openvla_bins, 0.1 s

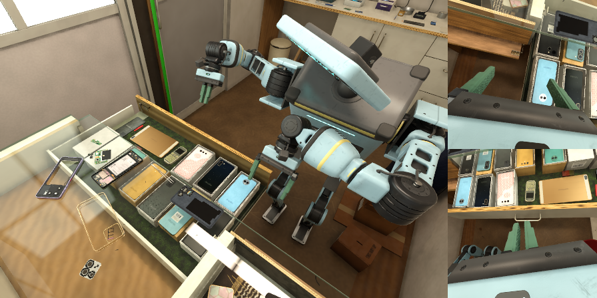R -85 -208 1016, -26 95 17, -90 -31 30, 11. L 139 118 768, -37 88 30, -79 -46 40, 110. Camera 793, 3 -68 -73

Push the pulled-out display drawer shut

127 141 139 130 126 127 25 129 128 128 128 128 128 255
